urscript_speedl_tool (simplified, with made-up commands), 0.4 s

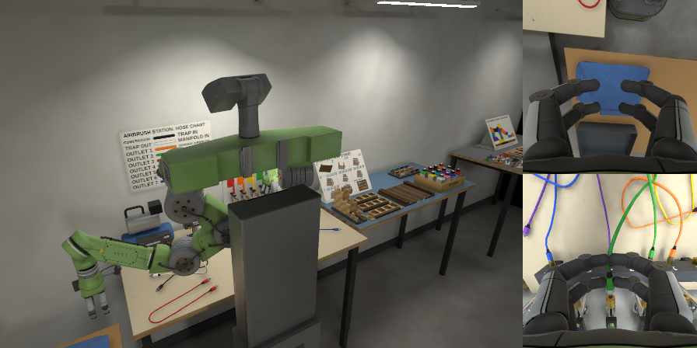R 41 799 1550, 0 100 0, -88 0 -48, 0, tips 18 -7 129, 18 6 130, -18 11 129, -18 -12 130. L -552 789 765, 0 100 0, 54 0 -84, 26, tips 18 21 131, 18 -21 131, -18 -21 130, -18 21 131. Base. Camera 982, -1 39 92, 100 3 0

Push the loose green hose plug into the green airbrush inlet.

right: speedl(in_tool([-0.033, 0.001, -0.002, 0.00, 0.00, 0.00]), a=5)
right: rq_move(255)
right: set_thumb([0.000, 0.000, 0.000])
right: set_index([0.000, 0.000, 0.000])
right: set_middle([0.000, 0.000, 0.000])
right: set_ring([0.000, 0.000, 0.000])
left: speedl(in_tool([0.000, 0.001, 0.000, 0.00, 0.00, 0.00]), a=5)
left: rq_move(203)
left: set_thumb([0.000, 0.000, 0.000])
left: set_index([0.000, 0.000, 0.000])
left: set_middle([0.000, 0.000, 0.000])
left: set_ring([0.000, 0.000, 0.000])
set_base([0.000, 0.000, 0.000])
